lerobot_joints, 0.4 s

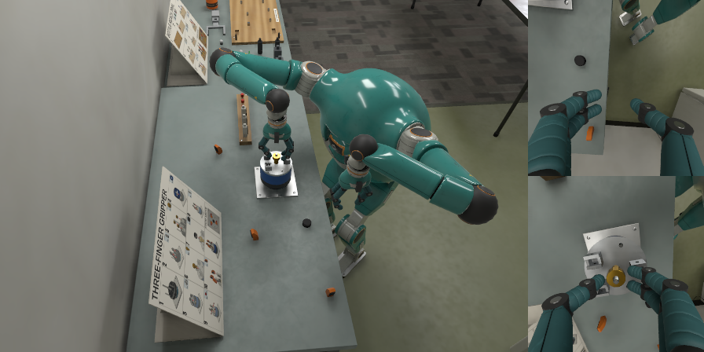R joints 130 67 -70 127 114 -93 -45, 374 -106 151, -1 0 -100, -71 70 1, 31, tips 0 -24 145, 12 24 147, -12 23 146. L joints 135 87 -73 133 -60 94 -137, 358 198 172, 0 0 -100, -82 57 0, 40, tips 0 29 145, 12 -28 147, -12 -28 146. Torso joints 332. Base. Camera 1030 564 1153, -43 -48 -77, -75 66 0
{"right_j1.pos": 130.4, "right_j2.pos": 66.8, "right_j3.pos": -69.6, "right_j4.pos": 126.6, "right_j5.pos": 114.1, "right_j6.pos": -93.0, "right_j7.pos": -44.8, "right_grip.pos": 24, "right_thumb_x.pos": 0.0, "right_thumb_y.pos": -24.4, "right_thumb_z.pos": 145.1, "right_index_x.pos": 11.5, "right_index_y.pos": 23.9, "right_index_z.pos": 146.7, "right_middle_x.pos": -11.5, "right_middle_y.pos": 23.2, "right_middle_z.pos": 146.2, "left_j1.pos": 134.7, "left_j2.pos": 86.8, "left_j3.pos": -72.5, "left_j4.pos": 133.2, "left_j5.pos": -60.4, "left_j6.pos": 94.3, "left_j7.pos": -136.8, "left_grip.pos": 31, "left_thumb_x.pos": 0.0, "left_thumb_y.pos": 28.8, "left_thumb_z.pos": 145.4, "left_index_x.pos": 11.5, "left_index_y.pos": -28.0, "left_index_z.pos": 146.8, "left_middle_x.pos": -11.5, "left_middle_y.pos": -27.8, "left_middle_z.pos": 146.1, "t1.pos": 332.2, "forward.pos": 0.0, "left.pos": 0.0, "turn_left.pos": 0.0}

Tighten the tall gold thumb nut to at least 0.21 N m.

{"right_j1.pos": 125.3, "right_j2.pos": 65.2, "right_j3.pos": -63.3, "right_j4.pos": 126.3, "right_j5.pos": 112.8, "right_j6.pos": -96.8, "right_j7.pos": -97.8, "right_grip.pos": 24, "right_thumb_x.pos": 0.0, "right_thumb_y.pos": -24.5, "right_thumb_z.pos": 145.1, "right_index_x.pos": 11.5, "right_index_y.pos": 23.7, "right_index_z.pos": 146.8, "right_middle_x.pos": -11.5, "right_middle_y.pos": 22.5, "right_middle_z.pos": 146.2, "left_j1.pos": 134.8, "left_j2.pos": 86.8, "left_j3.pos": -72.4, "left_j4.pos": 133.1, "left_j5.pos": -60.3, "left_j6.pos": 94.4, "left_j7.pos": -136.8, "left_grip.pos": 32, "left_thumb_x.pos": 0.0, "left_thumb_y.pos": 28.7, "left_thumb_z.pos": 145.5, "left_index_x.pos": 11.5, "left_index_y.pos": -28.1, "left_index_z.pos": 146.1, "left_middle_x.pos": -11.5, "left_middle_y.pos": -28.2, "left_middle_z.pos": 146.2, "t1.pos": 331.6, "forward.pos": -0.2, "left.pos": 0.0, "turn_left.pos": 0.0}
